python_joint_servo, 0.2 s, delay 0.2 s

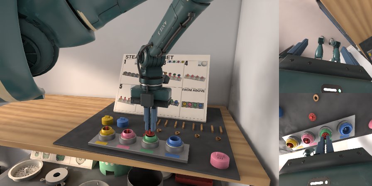R joints 27 121 -60 125 -80 52 -133, 232 -481 899, 0 1 -100, -61 -79 -1, 6. L joints 98 37 -79 111 -78 103 -105, 398 124 1057, 0 0 -100, 0 -100 0, 110. Torso joints 379. Base. Camera -245 -308 1141, 93 -27 -26, -28 -96 -1
right.servo_j([0.476, 2.113, -1.039, 2.189, -1.398, 0.909, -2.318])
right.gripper.move(0.006)
left.servo_j([1.712, 0.651, -1.373, 1.932, -1.361, 1.793, -1.825])
left.gripper.move(0.110)
torso.move(0.379)
base.move(0.000, 0.000, 0.000)

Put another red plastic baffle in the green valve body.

right.servo_j([0.457, 2.087, -1.057, 2.181, -1.437, 0.882, -2.296])
right.gripper.move(0.004)
